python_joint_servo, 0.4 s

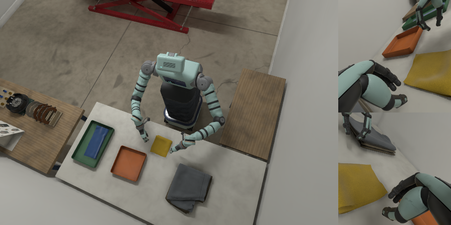R joints 55 23 -15 98 68 -98 46, 605 -71 89, 4 21 -98, 89 44 13, 19, tips 12 24 104, 18 54 105, 4 55 105. L joints 59 52 -30 92 93 -72 24, 619 164 93, 2 -22 -97, -80 58 -15, 18, tips 13 -24 104, 18 -54 105, 3 -54 105. Torso joints 172. Base. Camera 826 362 1580, -30 -21 -93, -35 93 -10
right.servo_j([0.955, 0.396, -0.268, 1.713, 1.188, -1.718, 0.800])
right.gripper.move(0.019)
right.move_thumb(0.012, 0.024, 0.104)
right.move_index(0.018, 0.054, 0.105)
right.move_middle(0.004, 0.055, 0.105)
left.servo_j([1.034, 0.899, -0.529, 1.604, 1.631, -1.257, 0.423])
left.gripper.move(0.018)
left.move_thumb(0.013, -0.024, 0.104)
left.move_index(0.018, -0.054, 0.105)
left.move_middle(0.003, -0.054, 0.105)
torso.move(0.172)
base.move(0.000, 0.000, 0.000)

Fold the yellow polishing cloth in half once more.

right.servo_j([0.816, 0.461, -0.311, 2.031, 1.075, -1.826, 0.930])
right.move_thumb(0.012, 0.024, 0.105)
right.move_middle(0.004, 0.056, 0.105)
left.servo_j([0.809, 1.077, -0.401, 1.897, 1.533, -1.133, 0.370])
left.move_thumb(0.013, -0.023, 0.105)
